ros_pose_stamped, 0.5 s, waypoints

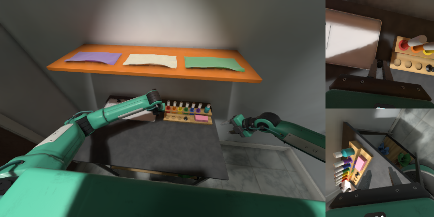R 513 -342 94, 35 35 -87, -62 -61 -50, 50. L 611 94 74, 34 0 -94, 0 -100 0, 16. Base. Head 6 49. Camera 133 6 669, 65 7 -75, 10 -100 0
right_pose: {position: {x: 0.5135, y: -0.3423, z: 0.0944}, orientation: {x: -0.892, y: 0.373, z: -0.097, w: 0.237}}
right_gripper: {position: 0.0504}
left_pose: {position: {x: 0.6107, y: 0.0935, z: 0.0735}, orientation: {x: -0.985, y: -0.001, z: -0.171, w: 0.002}}
left_gripper: {position: 0.0159}
base: {forward: 0.0000, left: 0.0000, turn_left: 0.000}
head: {pan: 0.100, tilt: 0.849}

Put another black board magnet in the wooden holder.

right_pose: {position: {x: 0.5135, y: -0.3424, z: 0.0944}, orientation: {x: -0.892, y: 0.373, z: -0.097, w: 0.238}}
left_pose: {position: {x: 0.6145, y: -0.0379, z: 0.0727}, orientation: {x: -0.985, y: 0.003, z: -0.175, w: -0.003}}
left_gripper: {position: 0.0124}
